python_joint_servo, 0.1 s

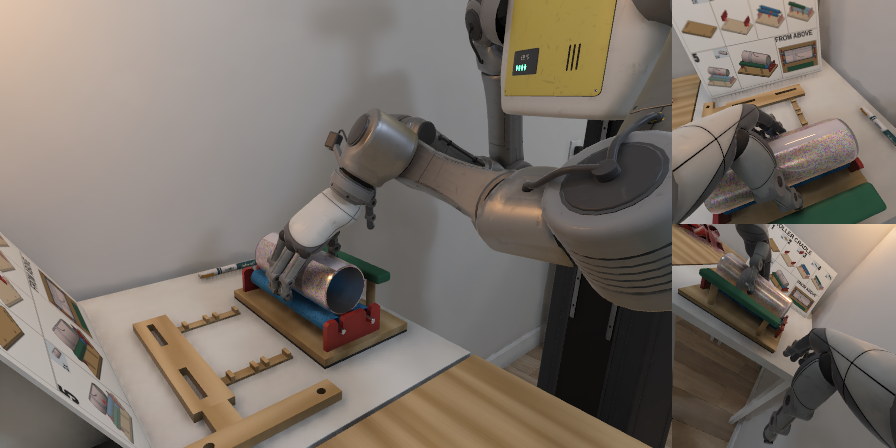R joints -24 14 -15 143 12 -74 -3, 369 -240 81, 9 3 -100, 93 34 10, 104, tips 9 -10 133, 25 112 135, 7 113 135, -11 113 131. L joints 41 31 -76 118 16 -84 127, 513 -22 88, -5 -48 -87, -88 -39 26, 89, tips 10 2 133, 25 -104 135, 7 -104 135, -11 -105 131. Torso joints 821. Base. Camera 635 615 351, -25 -93 -28, -97 26 1
right.servo_j([-0.415, 0.249, -0.256, 2.495, 0.206, -1.290, -0.057])
right.gripper.move(0.104)
right.move_thumb(0.009, -0.010, 0.133)
right.move_index(0.025, 0.112, 0.135)
right.move_middle(0.007, 0.113, 0.135)
right.move_ring(-0.011, 0.113, 0.131)
left.servo_j([0.719, 0.534, -1.320, 2.059, 0.287, -1.461, 2.208])
left.gripper.move(0.089)
left.move_thumb(0.010, 0.002, 0.133)
left.move_index(0.025, -0.104, 0.135)
left.move_middle(0.007, -0.104, 0.135)
left.move_ring(-0.011, -0.105, 0.131)
torso.move(0.821)
base.move(0.000, 0.000, 0.000)

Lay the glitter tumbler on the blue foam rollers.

left.servo_j([0.722, 0.536, -1.316, 2.061, 0.292, -1.463, 2.205])
left.move_thumb(0.010, 0.003, 0.134)
left.move_ring(-0.011, -0.104, 0.131)
